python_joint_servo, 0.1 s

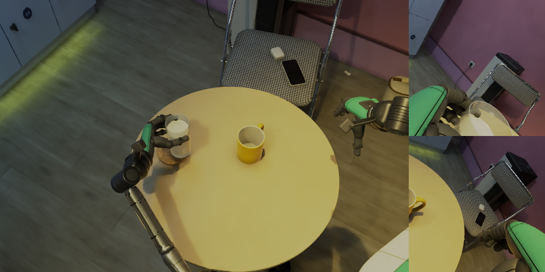R joints 124 27 -66 94 -110 104 -119, 578 -46 1034, 0 0 -100, 100 0 0, 96, tips 15 -12 123, 21 106 124, 4 106 125, -13 107 122, -28 104 102. L joints 72 32 6 60 79 -70 23, 748 347 929, 24 -92 -30, -97 -25 0, 56, tips 15 -13 125, 20 -83 125, 3 -85 125, -13 -84 121, -27 -80 109. Torso joints 95. Camera 53 420 1928, 55 -11 -83, -22 -98 -1
right.servo_j([2.169, 0.468, -1.158, 1.644, -1.916, 1.807, -2.082])
right.gripper.move(0.096)
right.move_thumb(0.015, -0.012, 0.123)
right.move_index(0.021, 0.106, 0.124)
right.move_middle(0.004, 0.106, 0.125)
right.move_ring(-0.013, 0.107, 0.122)
right.move_little(-0.028, 0.104, 0.102)
left.servo_j([1.248, 0.563, 0.101, 1.039, 1.382, -1.225, 0.403])
left.gripper.move(0.056)
left.move_thumb(0.015, -0.013, 0.125)
left.move_index(0.020, -0.083, 0.125)
left.move_middle(0.003, -0.085, 0.125)
left.move_ring(-0.013, -0.084, 0.121)
left.move_little(-0.027, -0.080, 0.109)
torso.move(0.095)

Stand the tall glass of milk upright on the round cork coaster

right.servo_j([2.169, 0.469, -1.158, 1.646, -1.915, 1.808, -2.081])
left.servo_j([1.347, 0.552, 0.082, 0.842, 1.379, -1.206, 0.280])
left.gripper.move(0.041)
left.move_thumb(0.019, -0.056, 0.111)
left.move_index(0.020, -0.059, 0.122)
left.move_middle(0.004, -0.071, 0.122)
left.move_ring(-0.012, -0.077, 0.121)
